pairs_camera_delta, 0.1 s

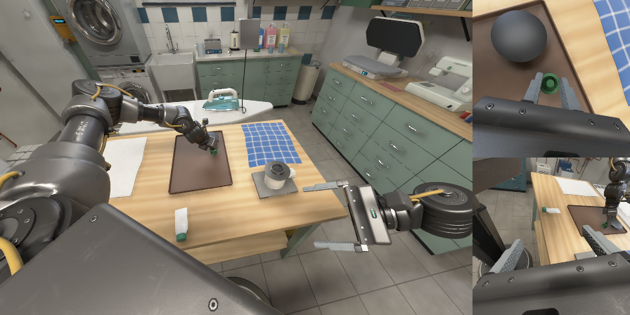R 182 136 369, -88 21 43, -6 -94 33, 110. L -124 -61 845, 23 21 95, 91 30 -29, 32. Base. Camera 621, 0 -69 -72

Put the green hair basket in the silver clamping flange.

L: position x=+0 y=+0 z=+0 grip=-9 | base forward=+0 left=+0 turn_left=+0.0
